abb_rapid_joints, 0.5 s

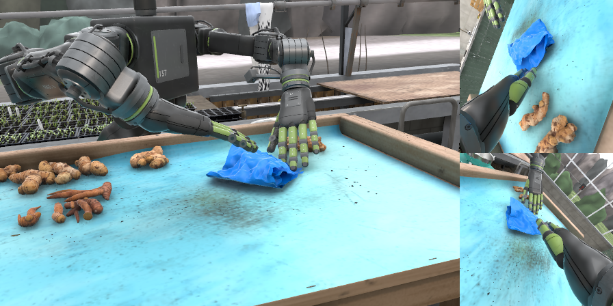R joints 75 69 -64 54 122 -85 -75, 498 -494 959, 7 12 -99, 50 85 14, 29, tips 56 104 74, 27 141 99, 5 154 102, -18 143 99, -40 123 85. L joints 85 -10 -85 51 83 -60 -22, 550 -171 902, 14 17 -97, -22 97 14, 31, tips 54 -102 77, 26 -142 98, 4 -155 100, -17 -143 100, -39 -123 85. Torso joints 376. Camera 843 -971 1181, -48 82 -31, 87 49 -5
T_ROB_R: MoveAbsJ [75.1,68.9,-63.6,54.3,121.6,-85.0,-75.5], vmax, fine, tool0;
T_ROB_R: g_MoveTo 28.5;
T_ROB_R: Set_thumb [55.8,104.0,74.2];
T_ROB_R: Set_index [26.6,141.5,99.1];
T_ROB_R: Set_middle [4.6,153.6,101.7];
T_ROB_R: Set_ring [-17.5,143.3,99.5];
T_ROB_R: Set_little [-39.7,122.8,85.1];
T_ROB_L: MoveAbsJ [84.6,-9.7,-85.0,50.6,82.8,-60.4,-21.6], vmax, fine, tool0;
T_ROB_L: g_MoveTo 31.2;
T_ROB_L: Set_thumb [54.2,-102.4,77.2];
T_ROB_L: Set_index [26.0,-142.1,98.2];
T_ROB_L: Set_middle [4.1,-155.1,100.3];
T_ROB_L: Set_ring [-17.3,-143.0,99.6];
T_ROB_L: Set_little [-39.5,-122.8,85.0];
Set_torso [376.0];

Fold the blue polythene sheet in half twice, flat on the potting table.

T_ROB_R: Set_thumb [55.8,104.3,74.3];
T_ROB_R: Set_index [26.3,141.9,98.8];
T_ROB_R: Set_middle [4.8,153.7,101.6];
T_ROB_R: Set_ring [-17.5,143.1,99.3];
T_ROB_R: Set_little [-39.7,122.7,85.2];
T_ROB_L: MoveAbsJ [84.2,-11.7,-83.8,45.3,84.5,-60.9,-28.1], vmax, fine, tool0;
T_ROB_L: g_MoveTo 30.8;
T_ROB_L: Set_thumb [54.3,-101.9,78.0];
T_ROB_L: Set_index [26.0,-141.6,98.8];
T_ROB_L: Set_middle [4.2,-153.8,102.1];
T_ROB_L: Set_ring [-17.6,-142.6,99.3];
T_ROB_L: Set_little [-39.5,-122.1,85.8];
